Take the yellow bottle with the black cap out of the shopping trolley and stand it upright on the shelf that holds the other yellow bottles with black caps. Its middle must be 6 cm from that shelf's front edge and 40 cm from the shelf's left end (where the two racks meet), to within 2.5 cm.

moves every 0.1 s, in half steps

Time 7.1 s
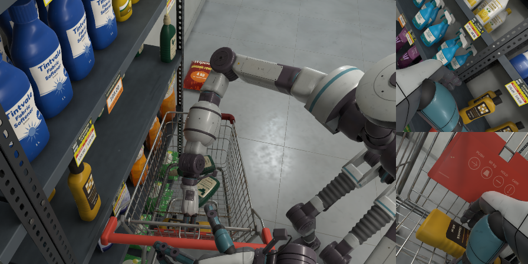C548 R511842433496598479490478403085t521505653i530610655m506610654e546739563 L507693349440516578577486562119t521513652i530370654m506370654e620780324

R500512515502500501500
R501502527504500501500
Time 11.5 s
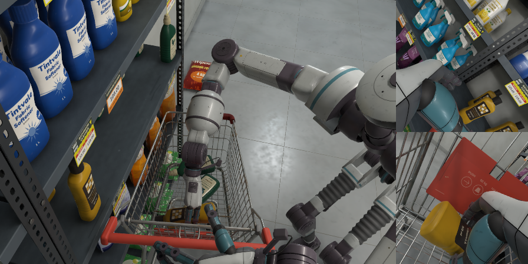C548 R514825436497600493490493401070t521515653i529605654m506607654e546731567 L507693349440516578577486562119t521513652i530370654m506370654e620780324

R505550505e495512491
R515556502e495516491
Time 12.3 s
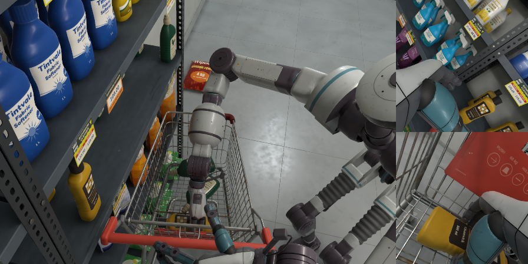C548 R519845436496600493490493401070t519515653i529605654m506607654e545738563 L507693349440516578577486562119t521513652i530370654m506370654e620780324

hold
Rt505536493
hold
R500506500t504528496i500482499m500492500
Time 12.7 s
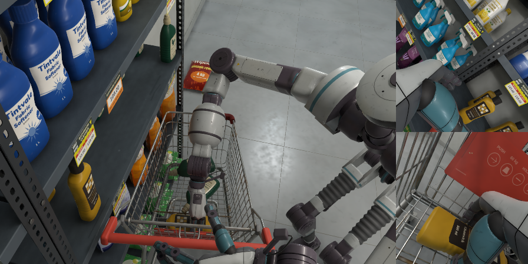C548 R519845436496600493490493401071t520515653i530605655m506607654e545738563 L507693349440516578577486562119t521513652i530370654m506370654e620780324

R500504500t501509499i500494500m500497500
R500500500t499500500i500501500m500501500
Rt500499500
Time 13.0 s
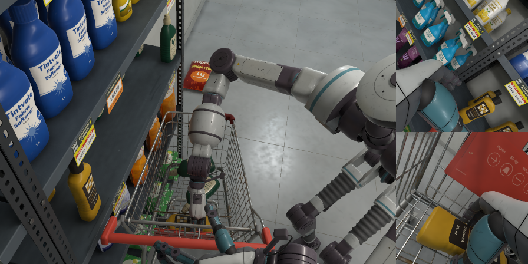C548 R519845436496600494490493401073t520514653i530607655m506608654e545738563 L507693349440516578577486562119t521513652i530370654m506370654e620780324

hold
Rt500499500i499500500m500501500
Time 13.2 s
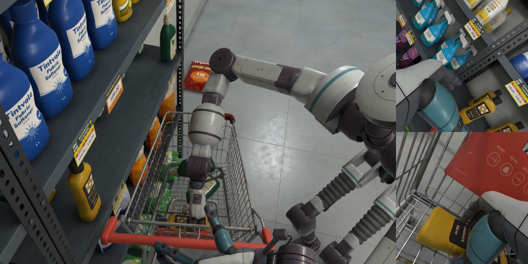C548 R519845436497600493490493401075t519513653i530608655m506609654e545738563 L507693349440516578577486562119t521513652i530370654m506370654e620780324

Rt500498500i500502500m500502500
R492504502t501492500i500506500m500506500
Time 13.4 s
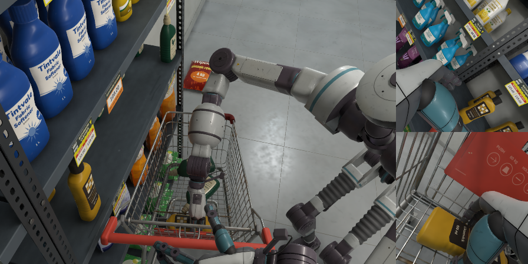C548 R519845436497600493490493401077t519512653i529608655m506610654e545738563 L507693349440516578577486562119t521513652i530370654m506370654e620780324

R484508502i500506500
R480510503t501495500i500503500m500503501
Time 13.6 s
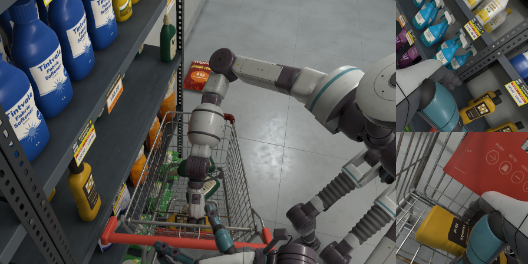C548 R517845437497600493490493401086t520507653i530613655m506614654e545739562 L507693349440516578577486562119t521513652i530370654m506370654e620780324

R482508503t501499500i500499500m500499501
R488504501i500497500m500498500
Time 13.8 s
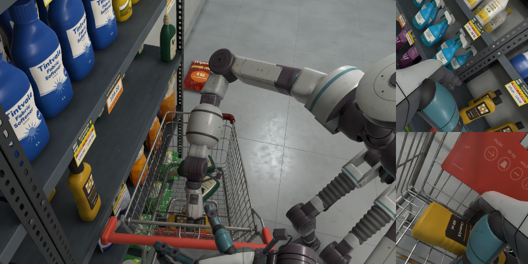C548 R515846437497600493490493401088t520506653i530613655m506615655e544739562 L507693349440516578577486562119t521513652i530370654m506370654e620780324

Ri500497500m500497500
Rm500497500
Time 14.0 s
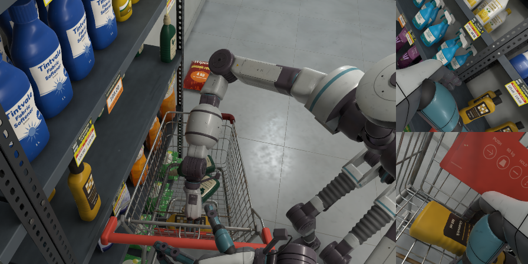C548 R515846437497600493490493401085t521506653i530611655m506612654e544739562 L507693349440516578577486562119t521513652i530370654m506370654e620780324

Ri500499500m500497500
Rt501502500i500498500m500499500
Rt501505500i500495500m500496500
